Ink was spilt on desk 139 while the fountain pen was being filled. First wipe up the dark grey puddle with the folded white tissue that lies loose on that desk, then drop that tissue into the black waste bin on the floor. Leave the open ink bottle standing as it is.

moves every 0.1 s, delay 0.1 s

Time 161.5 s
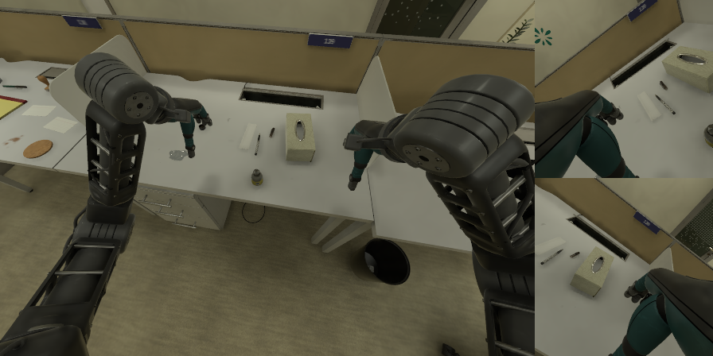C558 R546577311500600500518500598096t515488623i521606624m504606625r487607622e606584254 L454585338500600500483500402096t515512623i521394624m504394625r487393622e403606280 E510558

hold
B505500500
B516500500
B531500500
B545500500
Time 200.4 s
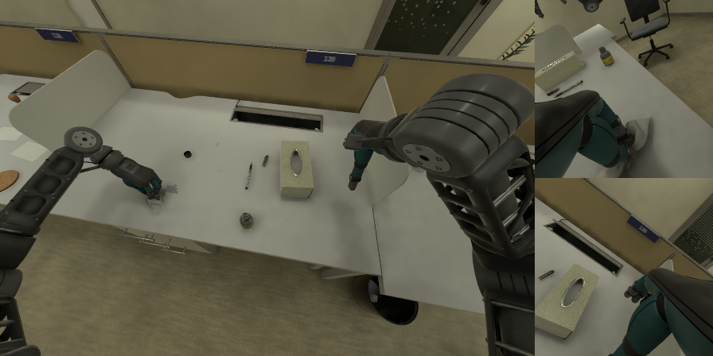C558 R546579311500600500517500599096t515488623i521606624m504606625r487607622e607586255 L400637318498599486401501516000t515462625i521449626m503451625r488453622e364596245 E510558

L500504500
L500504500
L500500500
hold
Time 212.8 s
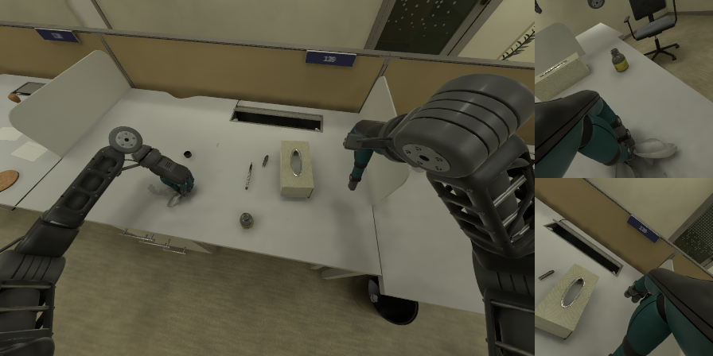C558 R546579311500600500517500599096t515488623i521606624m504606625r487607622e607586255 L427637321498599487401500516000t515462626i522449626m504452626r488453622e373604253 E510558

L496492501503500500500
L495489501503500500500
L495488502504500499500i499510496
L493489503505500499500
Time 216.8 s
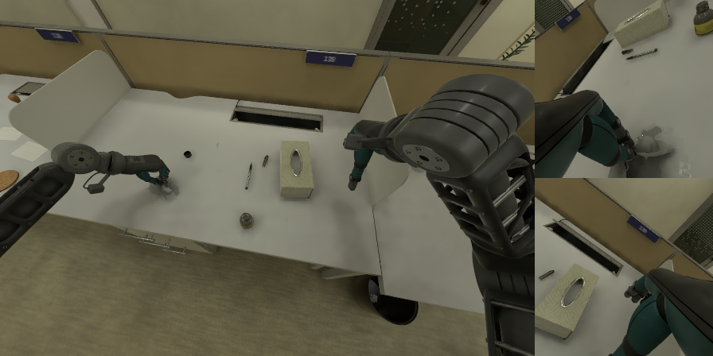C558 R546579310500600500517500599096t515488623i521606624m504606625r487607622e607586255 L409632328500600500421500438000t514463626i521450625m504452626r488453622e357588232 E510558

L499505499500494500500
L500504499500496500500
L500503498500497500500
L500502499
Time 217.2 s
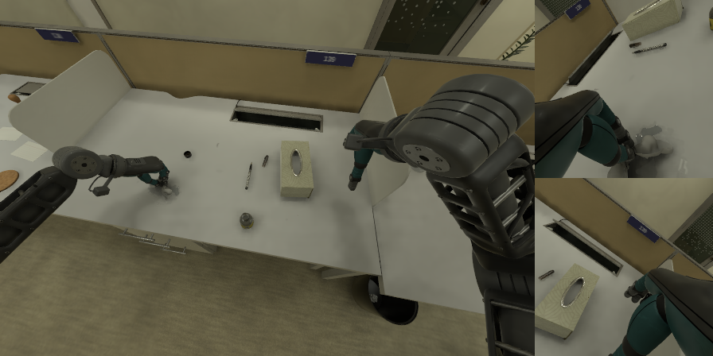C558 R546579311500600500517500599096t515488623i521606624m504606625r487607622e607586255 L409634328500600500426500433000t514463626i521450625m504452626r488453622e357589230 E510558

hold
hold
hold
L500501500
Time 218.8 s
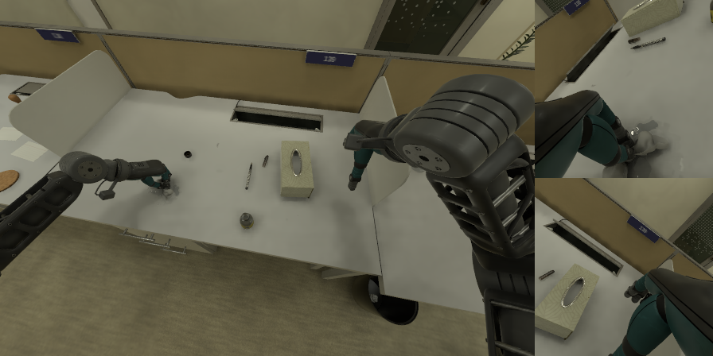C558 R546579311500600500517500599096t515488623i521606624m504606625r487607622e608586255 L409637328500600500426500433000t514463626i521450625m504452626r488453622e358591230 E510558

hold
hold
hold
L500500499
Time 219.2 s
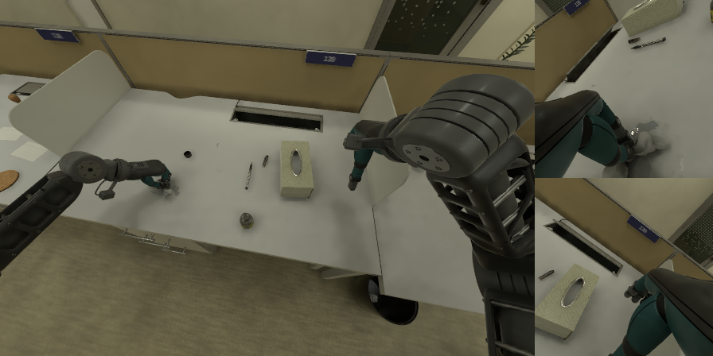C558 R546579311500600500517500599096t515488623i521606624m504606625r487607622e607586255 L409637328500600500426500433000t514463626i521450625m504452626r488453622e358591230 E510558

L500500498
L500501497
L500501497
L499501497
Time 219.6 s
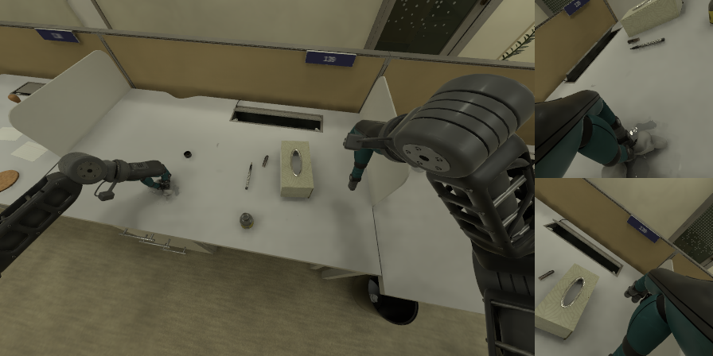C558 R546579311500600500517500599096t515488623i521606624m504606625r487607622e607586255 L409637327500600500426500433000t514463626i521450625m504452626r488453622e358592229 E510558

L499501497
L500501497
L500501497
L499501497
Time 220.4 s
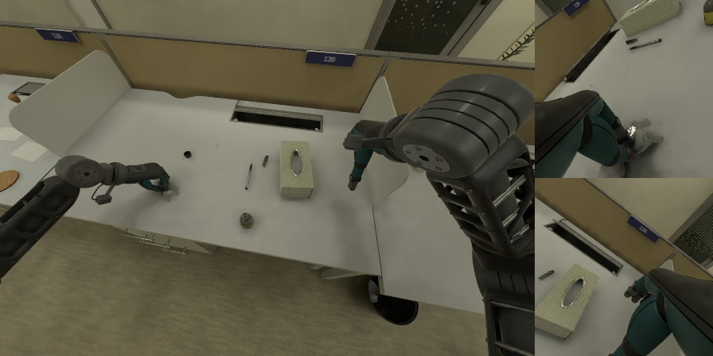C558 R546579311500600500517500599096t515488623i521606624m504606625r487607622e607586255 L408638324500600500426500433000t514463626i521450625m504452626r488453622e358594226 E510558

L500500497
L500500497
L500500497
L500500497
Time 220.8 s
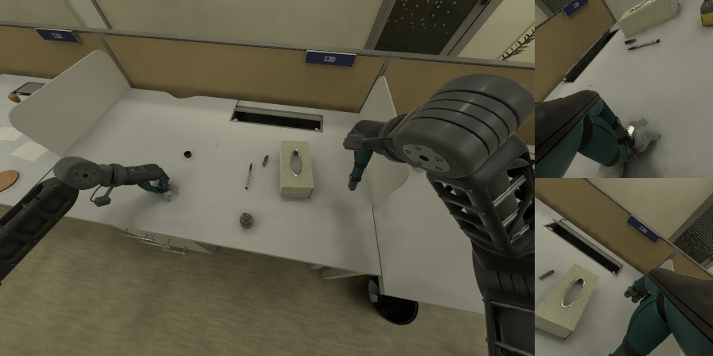C558 R546579311500600500517500599096t515488623i521606624m504606625r487607622e607586255 L408637323500600500426500433000t514463626i521450625m504452626r488453622e358595225 E510558

L500500497
L500500497
L499500497
L499500497
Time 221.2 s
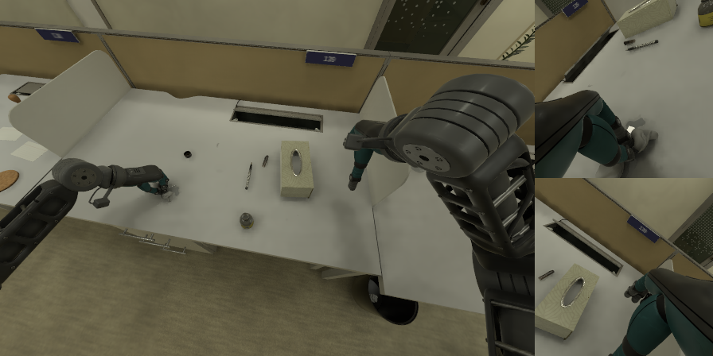C558 R546579311500600500517500599096t515488623i521606624m504606625r487607622e607586255 L408637322500600500426500433000t514463626i521450625m504452626r488453622e358596224 E510558

hold
L500500498
L499500498
L499500498
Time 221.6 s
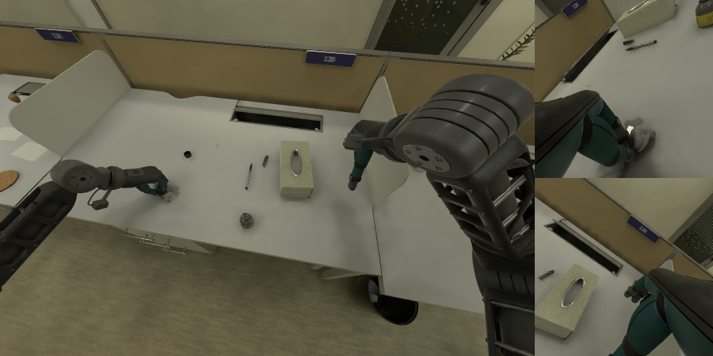C558 R546579311500600500517500599096t515488623i521606624m504606625r487607622e607586255 L408637321500600500426500433000t514463626i521450625m504452626r488453622e358597223 E510558

L500500497
L500500497
L500500497
L500500497
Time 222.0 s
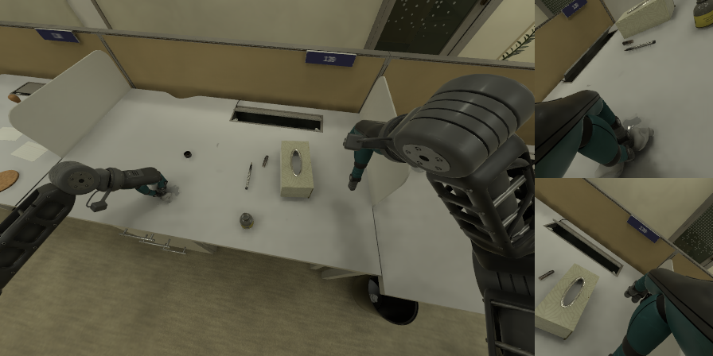C558 R546579311500600500517500599096t515488623i521606624m504606625r487607622e607586255 L408637320500600500426500433000t514463626i521450625m504452626r488453622e359597221 E510558

L500500497
hold
hold
hold
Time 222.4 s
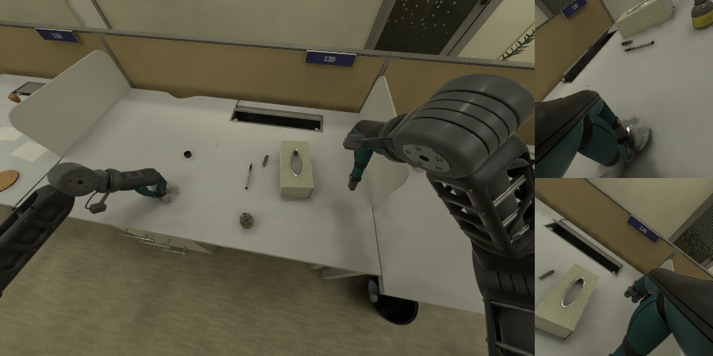C558 R546579311500600500517500599096t515488623i521606624m504606625r487607622e607586255 L408637319500600500426500433000t514463626i521450625m504452626r488453622e359598221 E510558

hold
hold
hold
hold
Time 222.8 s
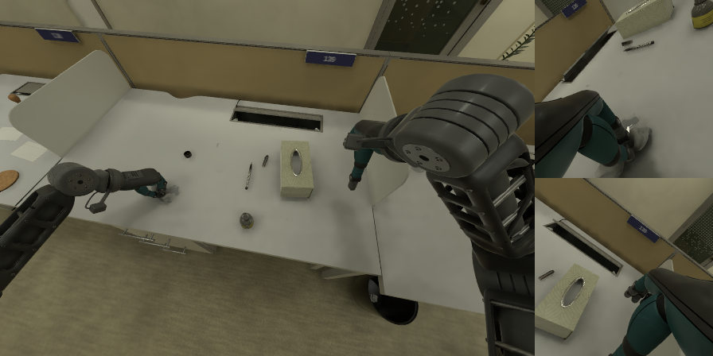C558 R546579311500600500517500599096t515488623i521606624m504606625r487607622e607586255 L408637319500600500426500433000t514463626i521450625m504452626r488453622e359598221 E510558

L501500500
L502500499
L503500499
L503501499
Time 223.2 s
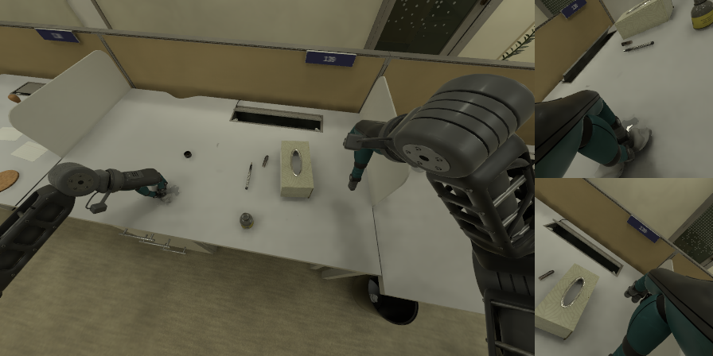C558 R546579311500600500517500599096t515488623i521606624m504606625r487607622e607586255 L408637319500600500426500433000t514463626i521450625m504452626r488453622e359598221 E510558

L503500499
L503500499
L504501499
L504500499
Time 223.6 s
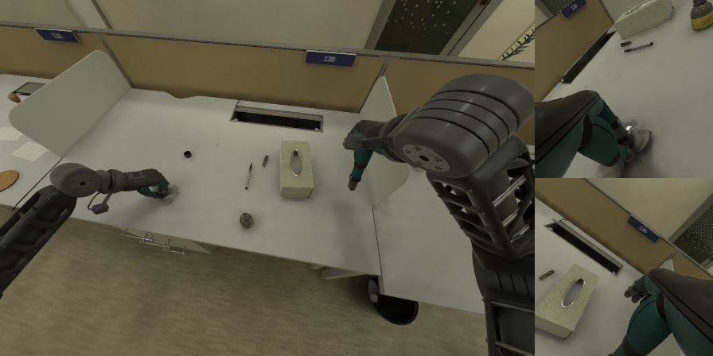C558 R546579311500600500517500599096t515488623i521606624m504606625r487607622e607586255 L410638319500600500426500433000t514463626i521450625m504452626r488453622e359598221 E510558

L504500499
L504500499
L503500500
L503500500
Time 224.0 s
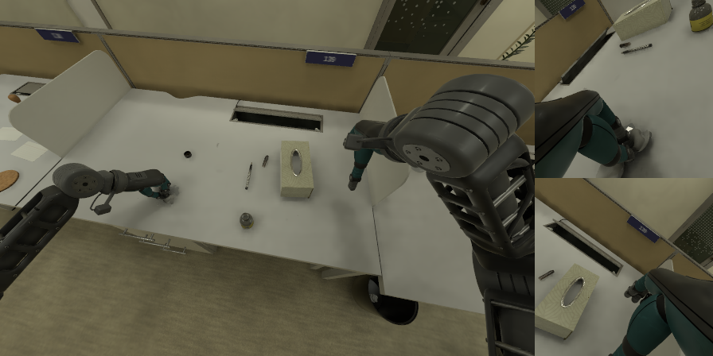C558 R546579311500600500517500599096t515488623i521606624m504606625r487607622e607586255 L411637318500600500426500433000t514463626i521450625m504452626r488453622e359598221 E510558

L503500499
L504500499
L504500499
L503500499
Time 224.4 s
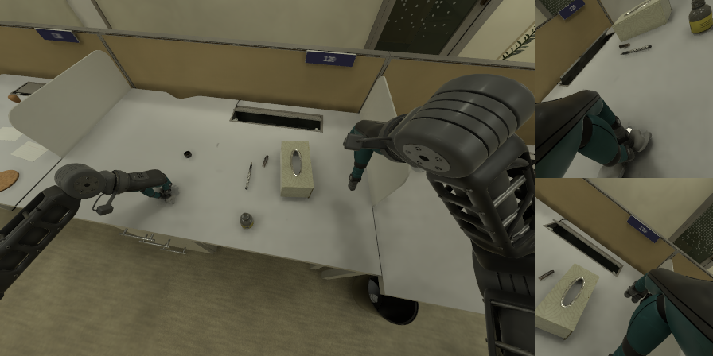C558 R546579311500600500517500599096t515488623i521606624m504606625r487607622e607586255 L413637318500600500426500433000t514463626i521450625m504452626r488453622e359598221 E510558

L503501499
L503501500
L503501500
L503501499
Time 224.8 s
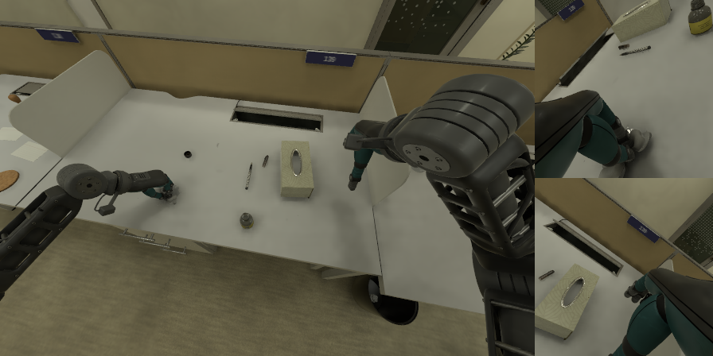C558 R546579311500600500517500599096t515488623i521606624m504606625r487607622e607586255 L414638318500600500426500433000t514463626i521450625m504452626r488453622e359597222 E510558

L504500499
L504500499
L503500500
L503500500
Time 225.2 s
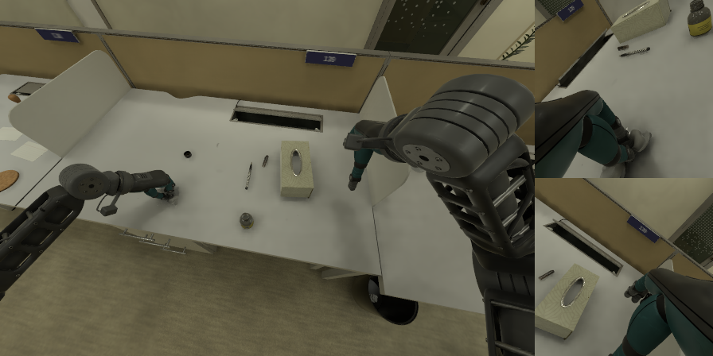C558 R546579311500600500517500599096t515488623i521606624m504606625r487607622e607586255 L415637318500600500426500433000t514463626i521450625m504452626r488453622e359597222 E510558

L504500500
L504500500
L504501500
L503501500
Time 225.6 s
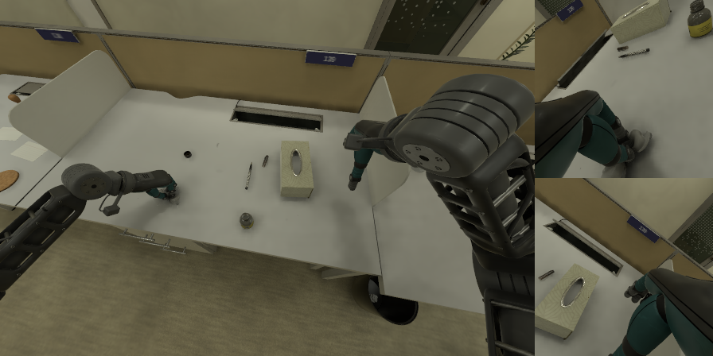C558 R546579311500600500517500599096t515488623i521606624m504606625r487607622e607586255 L417638318500600500426500433000t514463626i521450625m504452626r488453622e358597223 E510558

L503501500
L504501500
L505501500
L504500500
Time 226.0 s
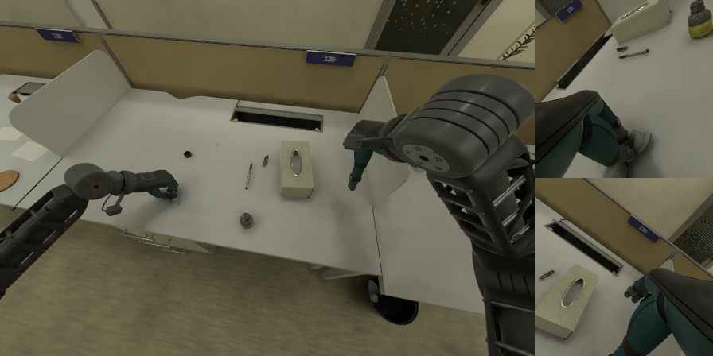C558 R546579311500600500517500599096t515488623i521606624m504606625r487607622e608586255 L418638318500600500426500433000t514463626i521450625m504452626r488453622e358596224 E510558

L504500500
L504501500e498495501
L503500500e499496502
L503500499e500498502
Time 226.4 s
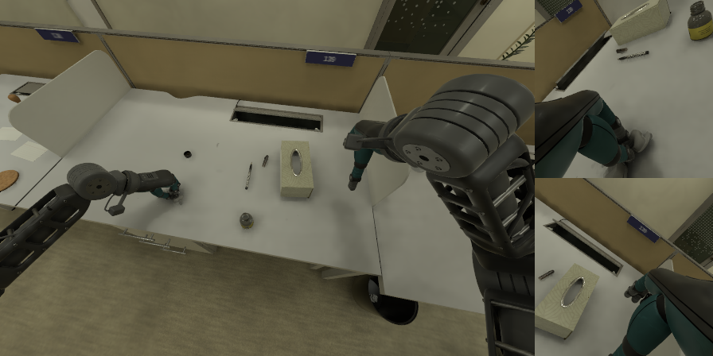C558 R546579311500600500517500599096t515488623i521606624m504606625r487607622e607586255 L419637318500600500426500433000t514463626i521450625m504452626r488453622e358594224 E510558

L504501500
L503501500
L502501500
L503501500
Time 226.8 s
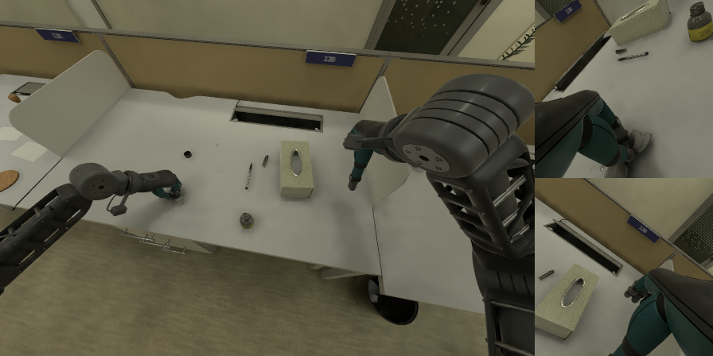C558 R546579311500600500517500599096t515488623i521606624m504606625r487607622e607586255 L421638318500600500426500433000t514463626i521450625m504452626r488453622e358594225 E510558

L504501500
L504500501
L504500501
L504501501
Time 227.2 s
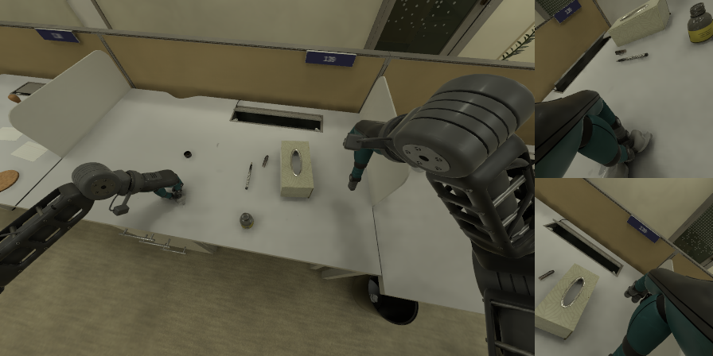C558 R546579311500600500517500599096t515488623i521606624m504606625r487607622e607586255 L422637318500600500426500433000t514463626i521450625m504452626r488453622e358593226 E510558

L504501501
L503500501
L504500501
L504500501
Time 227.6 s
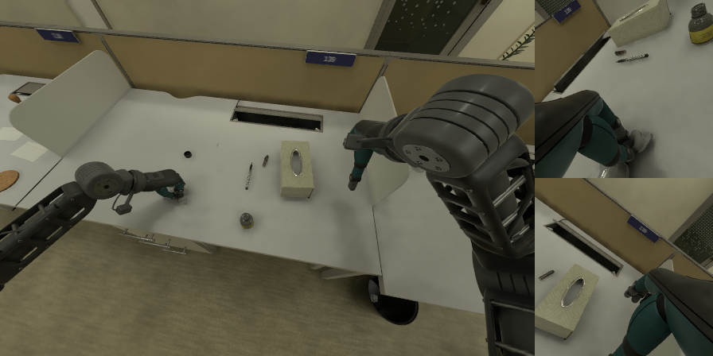C558 R546579311500600500517500599096t515488623i521606624m504606625r487607622e608586255 L424637318500600500426500433000t514463626i521450625m504452626r488453622e358592227 E510558

L503500501
L502500500
L502500500
hold
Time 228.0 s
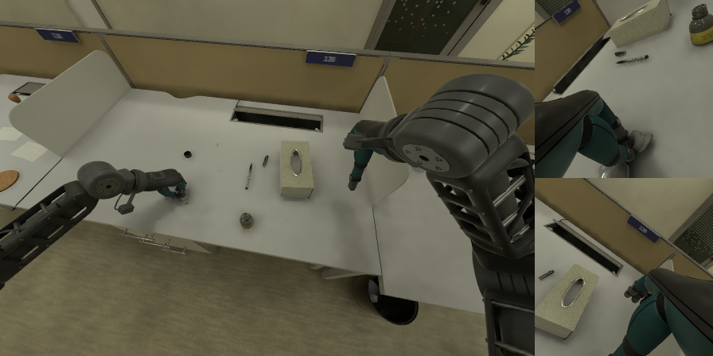C558 R546579311500600500517500599096t515488623i521606624m504606625r487607622e607586255 L425637319500600500426500433000t514463626i521450625m504452626r488453622e358591228 E510558

hold
hold
hold
hold
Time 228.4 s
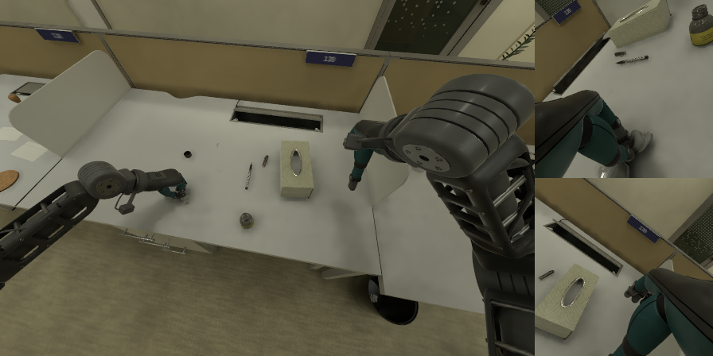C558 R546579311500600500517500599096t515488623i521606624m504606625r487607622e607586255 L425637319500600500426500433000t514463626i521450625m504452626r488453622e357591228 E510558

hold
hold
hold
hold
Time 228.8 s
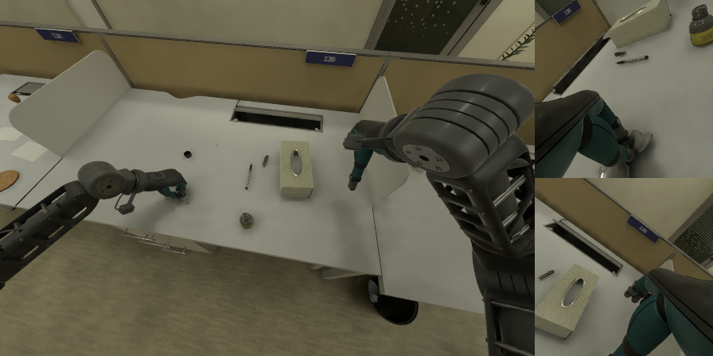C558 R546579311500600500517500599096t515488623i521606624m504606625r487607622e607586255 L425637319500600500426500433000t514463626i521450625m504452626r488453622e357591228 E510558

hold
hold
hold
hold
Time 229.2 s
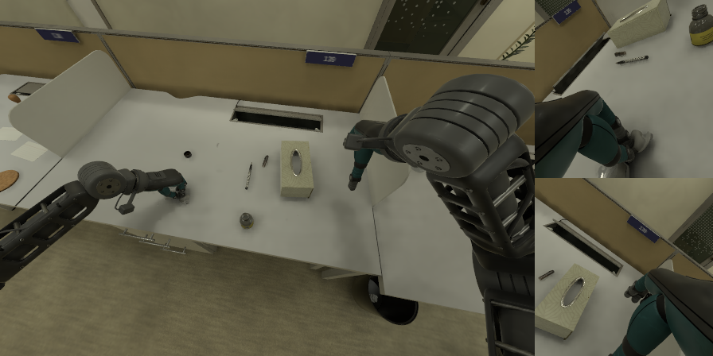C558 R546579311500600500517500599096t515488623i521606624m504606625r487607622e607586255 L425637319500600500426500433000t514463626i521450625m504452626r488453622e357591228 E510558

hold
hold
hold
L500500502
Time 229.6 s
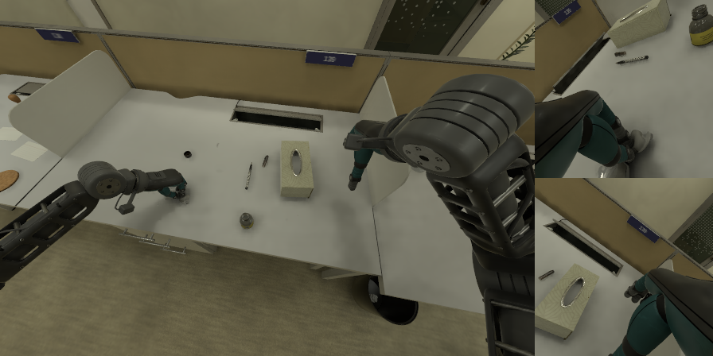C558 R546579311500600500517500599096t515488623i521606624m504606625r487607622e607586255 L425637319500600500426500433000t514463626i521450625m504452626r488453622e357591228 E510558

L500500503
L500500503
L499500503
L499501503
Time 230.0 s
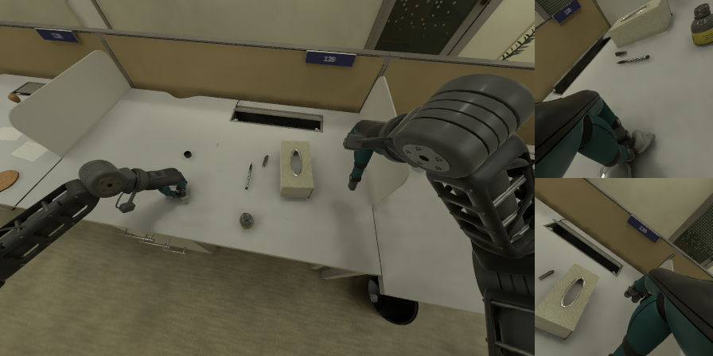C558 R546579311500600500517500599096t515488623i521606624m504606625r487607622e607586255 L425637320500600500426500433000t514463626i521450625m504452626r488453622e357591229 E510558

L500501503
L500501503
L500501503
L500501503
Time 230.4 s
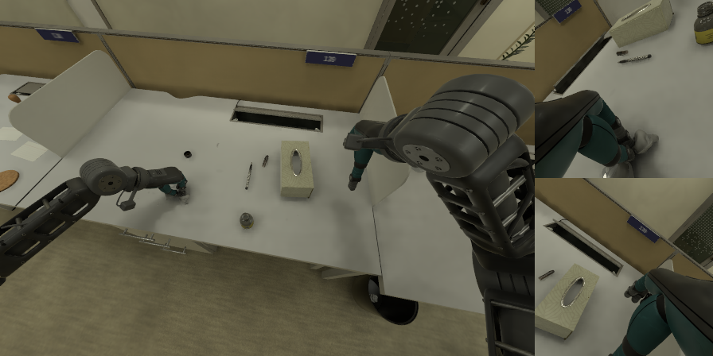C558 R546579311500600500517500599096t515488623i521606624m504606625r487607622e607586255 L425638321500600500426500433000t514463626i521450625m504452626r488453622e358590230 E510558

L500501503
L500501503
L500501503
L500501503
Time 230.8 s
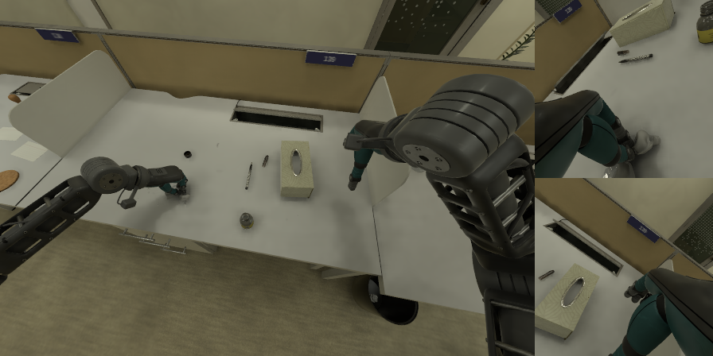C558 R546579311500600500517500599096t515488623i521606624m504606625r487607622e607586255 L425638322500600500426500433000t514463626i521450625m504452626r488453622e358590231 E510558

L501501503
L501501503
L501501504
L500500503
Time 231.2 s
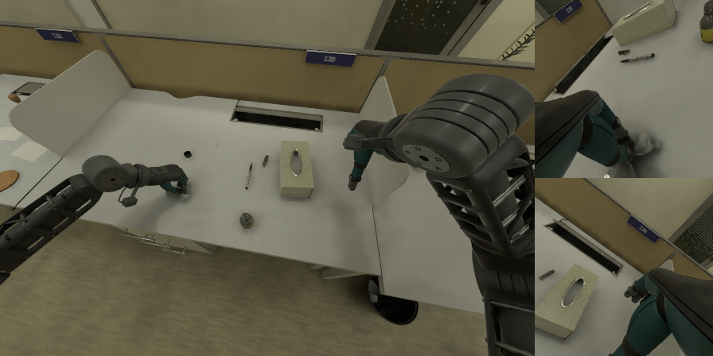C558 R546579311500600500517500599096t515488623i521606624m504606625r487607622e607586255 L425638324500600500426500433000t514463626i521450625m504452626r488453622e358591233 E510558

L500500503
L500500503
L500500503
L500500503
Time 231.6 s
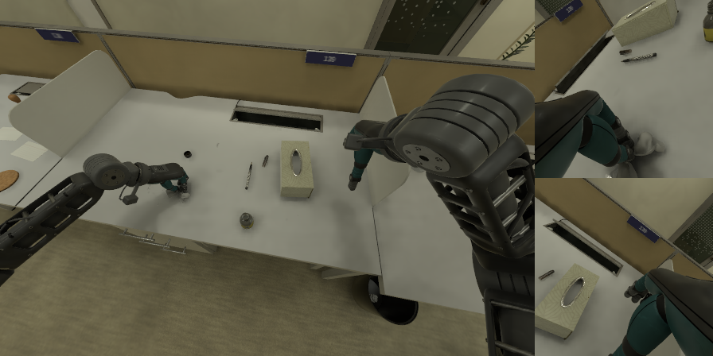C558 R546579311500600500517500599096t515488623i521606624m504606625r487607622e607586255 L425637325500600500426500433000t514463626i521450625m504452626r488453622e359591234 E510558

L500501503
L499501503
L499500503
L499500503
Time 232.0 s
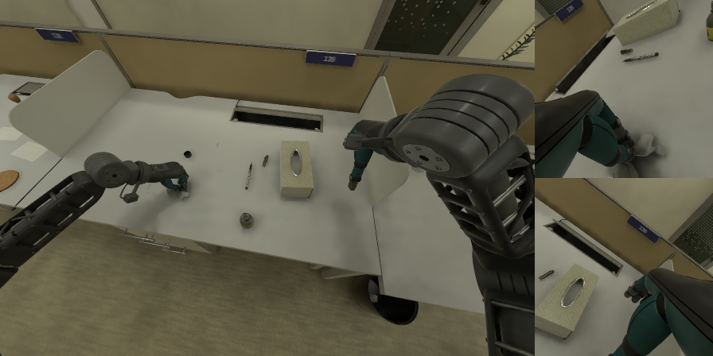C558 R546579311500600500517500599096t515488623i521606624m504606625r487607622e607586255 L424638326500600500426500433000t514463626i521450625m504452626r488453622e359592234 E510558

L500501503
L500501503
L501500503
L501500503
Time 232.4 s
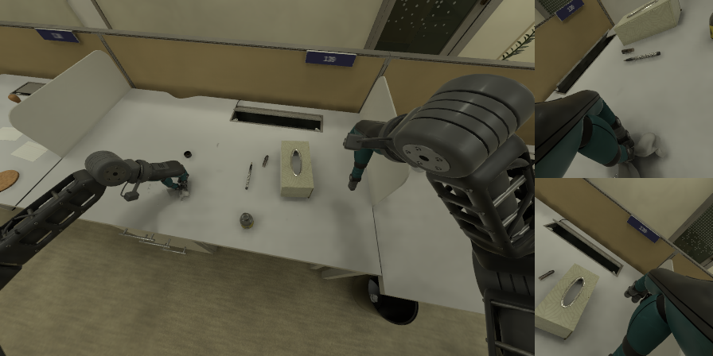C558 R546579311500600500517500599096t515488623i521606624m504606625r487607622e607586255 L424637327500600500426500433000t514463626i521450625m504452626r488453622e360593235 E510558

L501500503
L500500503
L500500503
L500500503
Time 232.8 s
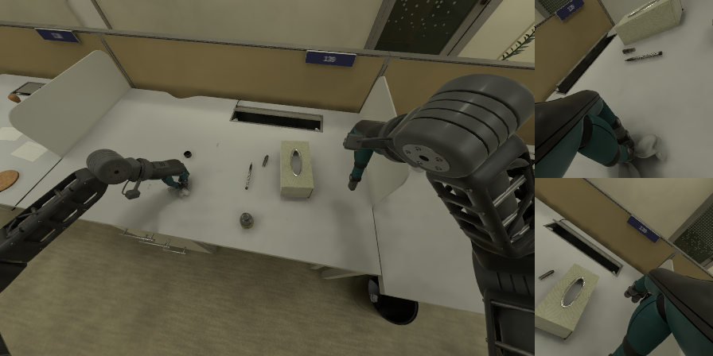C558 R546579311500600500517500599096t515488623i521606624m504606625r487607622e607586255 L425637328500600500426500433000t514463626i521450625m504452626r488453622e361595236 E510558

L500501503
L500501503
L500501503
L500501503
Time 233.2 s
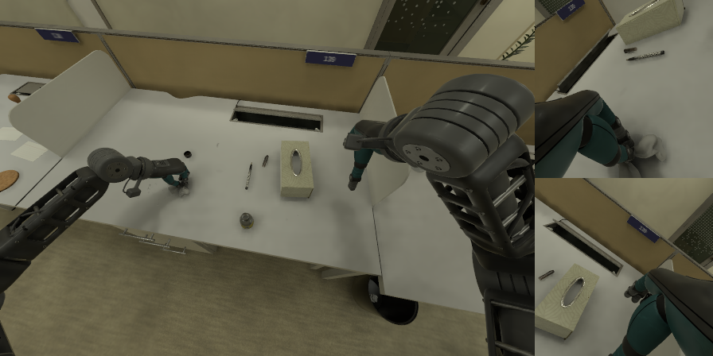C558 R546579311500600500517500599096t515488623i521606624m504606625r487607622e607586255 L425638330500600500426500433000t514463626i521450625m504452626r488453622e361596237 E510558

L500501503
L500501504
hold
L500501502
